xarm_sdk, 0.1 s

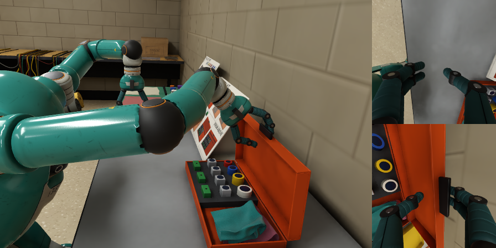R 720 -43 217, 75 -1 -67, 67 0 75, 41, tips 0 -29 146, 12 28 147, -12 28 147. L 346 309 176, -1 0 -100, 100 -1 -1, 36, tips 0 27 146, 12 -26 147, -12 -26 147. Base. Camera 377 -771 518, 16 93 -34, 99 -15 5
right.set_servo_cartesian([719.6, -42.9, 216.7, 131.8, 0.3, 89.4])
right.set_gripper_position(274)
right.move_thumb(0.0, -29.5, 145.7)
right.move_index(11.5, 28.2, 146.7)
right.move_middle(-11.5, 28.3, 146.7)
left.set_servo_cartesian([345.7, 309.2, 175.6, -179.4, 0.0, 89.3])
left.set_gripper_position(244)
left.move_thumb(0.0, 27.4, 145.6)
left.move_index(11.5, -26.1, 146.8)
left.move_middle(-11.5, -25.7, 146.8)
base.move(0.0, 0.0, 0.0)

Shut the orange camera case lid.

right.set_servo_cartesian([714.9, -43.1, 217.6, 132.0, 0.3, 89.4])
right.set_gripper_position(270)
right.move_thumb(0.0, -29.4, 144.9)
right.move_index(11.5, 27.8, 146.4)
right.move_middle(-11.5, 28.2, 146.7)
left.set_servo_cartesian([345.6, 309.2, 175.7, -179.4, 0.0, 89.3])
left.move_thumb(0.0, 27.5, 145.6)
left.move_index(11.5, -26.2, 146.8)
left.move_middle(-11.5, -25.8, 146.8)
base.move(0.0, 0.1, 0.0)
